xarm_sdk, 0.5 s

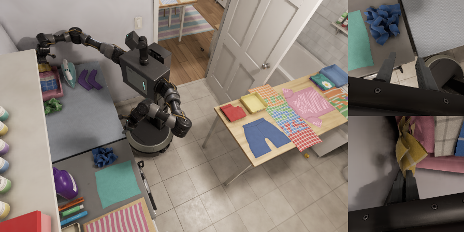R 475 -830 995, 24 -51 -82, 39 83 -40, 3. L 467 219 1071, 35 -35 -87, -80 -59 -9, 38. Base. Camera 836 811 2238, -48 -30 -83, -63 77 9
right.set_servo_cartesian([475.3, -829.9, 994.8, -153.8, 23.4, 166.0])
right.set_gripper_position(21)
left.set_servo_cartesian([466.6, 218.9, 1070.5, -174.3, -29.6, -56.5])
left.set_gripper_position(296)
base.move(0.0, 0.0, 0.0)

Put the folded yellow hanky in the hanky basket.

right.set_servo_cartesian([479.4, -823.6, 967.6, -153.3, 23.1, 166.4])
right.set_gripper_position(26)
base.move(0.3, 0.0, 0.0)
